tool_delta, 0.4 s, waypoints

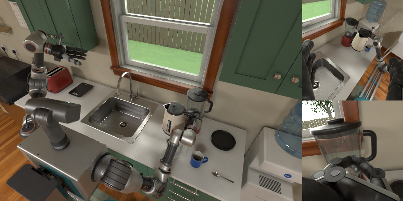R 302 815 803, 43 0 91, 90 7 -42, 0, tips 0 -8 142, 23 -40 39, 0 0 148, -23 -39 41. L -392 448 869, 91 40 7, 15 -16 -98, 126, tips 0 76 145, 23 -74 147, 0 -74 147, -23 -74 147. Base. Camera 1128, -1 66 75, 100 1 0

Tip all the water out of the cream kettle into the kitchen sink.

R502499500500496505500t500523490i500550482m500490373r500550477 L499500499500500500500 B501621500
